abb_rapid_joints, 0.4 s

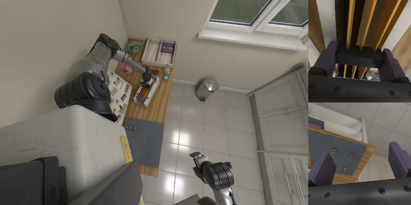R joints 49 39 -77 126 57 -96 81, 357 -130 1190, 0 0 -100, 0 -100 0, 94. L joints 18 71 -70 83 79 -43 -123, 279 531 973, -9 -9 -99, 72 -69 -1, 71. Torso joints 763. Base. Head 70 69. Camera 179 52 1807, 12 34 -93, 94 -34 0
T_ROB_R: MoveAbsJ [49.1,39.1,-76.5,125.6,56.7,-96.4,80.7], vmax, fine, tool0;
T_ROB_R: g_MoveTo 94.0;
T_ROB_L: MoveAbsJ [18.2,71.1,-70.3,83.3,79.1,-43.5,-123.2], vmax, fine, tool0;
T_ROB_L: g_MoveTo 71.1;
Set_torso [763.4];
Set_base [0.0,0.0,0.0];
Set_head [70.1,68.8];

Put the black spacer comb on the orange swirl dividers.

T_ROB_L: MoveAbsJ [16.9,71.9,-71.0,86.9,67.0,-39.4,-112.1], vmax, fine, tool0;
T_ROB_L: g_MoveTo 61.2;
Set_base [0.0,-0.1,0.0];
